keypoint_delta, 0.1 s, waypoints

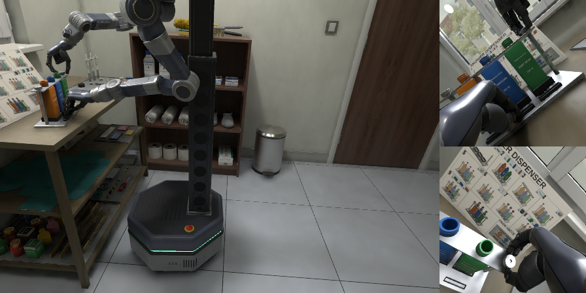R -703 275 1235, 0 100 1, -99 0 -12, 29, tips 11 24 123, 25 66 124, 8 70 125, -9 41 57, -22 41 52. L -617 409 1103, -58 82 0, 82 58 1, 0, tips 12 -48 121, 21 -49 125, 4 -53 127, -12 -47 121, -28 -49 110. Base. Camera 1199, 2 45 89, 100 -5 0

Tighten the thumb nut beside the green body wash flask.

R501499500506501505490500493t503496501i499507501m500502500r499499507l500499506 L499503500502502499502502499t504501501i499506498m500506497r500500501l500500500 B501500500
